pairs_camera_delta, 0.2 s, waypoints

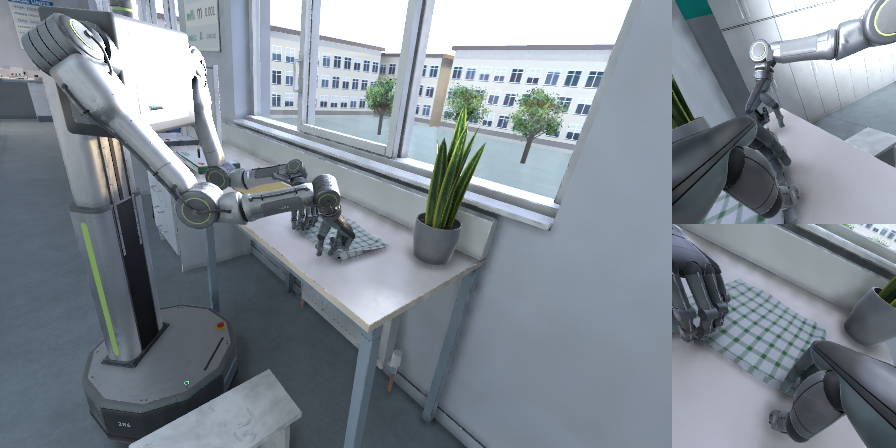R -32 87 1038, -36 84 40, 73 -1 68, 16, tips 18 32 148, 18 79 149, 7 52 88, -12 48 79, -25 46 71. L -144 5 1192, -14 99 -2, -54 -6 84, 29, tips 18 -32 148, 25 -79 149, 5 -79 149, -15 -80 145, -32 -83 130. Camera 1380, 9 -91 -41

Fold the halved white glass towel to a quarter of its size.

R: position x=+6 y=+4 z=-7 rotation rx=-0.1 ry=+0.0 rz=+0.1 grip=+1 thumb thumb_x=+0 thumb_y=+0 thumb_z=+0 index index_x=-1 index_y=+2 index_z=+0 middle middle_x=+1 middle_y=+0 middle_z=-1 ring ring_x=+0 ring_y=+0 ring_z=+0 little little_x=+0 little_y=+0 little_z=+0 | L: position x=+0 y=+2 z=+1 rotation rx=-0.1 ry=+0.0 rz=-0.3 grip=+6 thumb thumb_x=-2 thumb_y=+6 thumb_z=+0 index index_x=+0 index_y=+0 index_z=+0 middle middle_x=+0 middle_y=+0 middle_z=+0 ring ring_x=+0 ring_y=+1 ring_z=+0 little little_x=+0 little_y=+0 little_z=+0
